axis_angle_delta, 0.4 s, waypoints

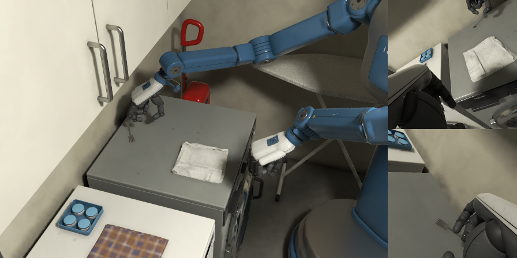R 837 -597 928, -2 1 -100, 97 -23 -2, 25, tips 23 33 156, 24 96 156, 9 62 106, -14 57 94, -30 55 85. L 611 -65 987, -1 1 -100, -87 50 1, 20, tips 22 -37 176, 22 -96 178, 9 -62 105, -14 -57 93, -30 -55 85. Camera 1300 740 2044, -35 -68 -64, -89 46 0

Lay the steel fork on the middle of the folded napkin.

right position: 2.4 -2.1 -2.5; rotation: -0.11 -0.30 0.95 1.4; gripper: 1.2; thumb: 0.1 1.1 -0.2; index: 0.0 -0.7 0.0; middle: -0.1 0.0 0.0; ring: 0.0 0.0 0.0; little: 0.1 0.0 0.0
left position: 0.0 0.0 0.0; gripper: 2.0; index: 0.0 0.0 0.0; middle: 0.0 0.0 0.0; ring: 0.0 0.0 0.0; little: 0.0 0.0 -0.1
